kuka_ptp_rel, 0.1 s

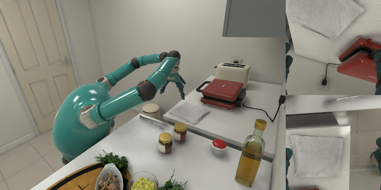R joints 140 49 -79 69 -66 106 100, 551 -84 182, -2 3 -100, -70 71 4, 126, tips 0 -75 145, 12 74 147, -12 74 146. L joints 133 59 -77 80 -79 67 119, 664 57 180, 46 -39 -79, 47 87 -16, 126, tips 0 75 146, 12 -74 146, -12 -74 147. Torso joints 373. Camera 304 -970 614, 6 90 -43, 99 -10 -7

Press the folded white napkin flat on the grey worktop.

R: PTP_REL {A1 1.17, A2 0.26, A3 -1.05, A4 1.47, A5 0.74, A6 -0.48, A7 1.06}
L: PTP_REL {A1 0.63, A2 0.92, A3 -0.22, A4 1.12, A5 -0.18, A6 1.33, A7 0.23}
